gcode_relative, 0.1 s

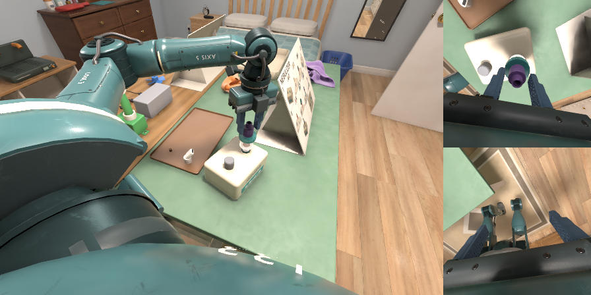R 303 -179 317, 0 0 -100, 0 -100 0, 110. L 449 298 182, -1 0 -100, 93 -37 -1, 42. Base. Head 44 45. Camera 88 56 534, 51 49 -71, 69 -72 0

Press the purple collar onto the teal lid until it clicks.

T2 G91 G1 X0.0 Y-0.1 Z-0.6 A0.0 B0.0 C0.0 S43.9
